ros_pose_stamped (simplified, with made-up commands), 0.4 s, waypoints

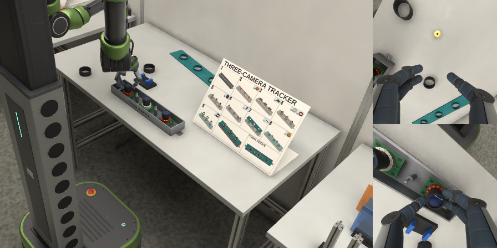R 361 82 61, 0 1 -100, -66 75 1, 28, tips 0 -23 145, 12 22 146, -12 21 146. L 511 309 173, 0 0 -100, 80 60 0, 47, tips 0 32 145, 12 -32 146, -12 -32 147. Base. Camera -598 -1138 1123, 58 51 -63, 71 -70 8
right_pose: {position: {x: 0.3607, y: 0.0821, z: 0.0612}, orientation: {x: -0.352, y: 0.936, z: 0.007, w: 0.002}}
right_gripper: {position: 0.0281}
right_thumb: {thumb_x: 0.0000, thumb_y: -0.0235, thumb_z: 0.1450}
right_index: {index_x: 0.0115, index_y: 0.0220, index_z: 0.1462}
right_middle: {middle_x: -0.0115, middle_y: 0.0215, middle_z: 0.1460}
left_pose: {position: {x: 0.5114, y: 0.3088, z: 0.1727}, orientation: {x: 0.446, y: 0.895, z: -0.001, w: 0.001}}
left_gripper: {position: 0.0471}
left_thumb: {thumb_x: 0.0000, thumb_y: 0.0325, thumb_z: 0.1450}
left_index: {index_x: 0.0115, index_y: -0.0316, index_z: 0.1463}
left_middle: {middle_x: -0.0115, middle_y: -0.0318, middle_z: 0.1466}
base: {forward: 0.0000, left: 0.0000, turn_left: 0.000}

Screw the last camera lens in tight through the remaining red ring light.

right_pose: {position: {x: 0.3597, y: 0.0818, z: 0.0616}, orientation: {x: 0.176, y: 0.984, z: 0.001, w: 0.000}}
right_gripper: {position: 0.0131}
right_thumb: {thumb_x: 0.0000, thumb_y: -0.0146, thumb_z: 0.1421}
right_index: {index_x: 0.0115, index_y: 0.0160, index_z: 0.1442}
right_middle: {middle_x: -0.0115, middle_y: 0.0156, middle_z: 0.1442}
left_pose: {position: {x: 0.5115, y: 0.3089, z: 0.1726}, orientation: {x: 0.446, y: 0.895, z: -0.001, w: 0.001}}
left_gripper: {position: 0.0478}
left_thumb: {thumb_x: 0.0000, thumb_y: 0.0332, thumb_z: 0.1450}
left_index: {index_x: 0.0115, index_y: -0.0317, index_z: 0.1462}
left_middle: {middle_x: -0.0115, middle_y: -0.0317, middle_z: 0.1467}
base: {forward: 0.0000, left: 0.0001, turn_left: 0.000}
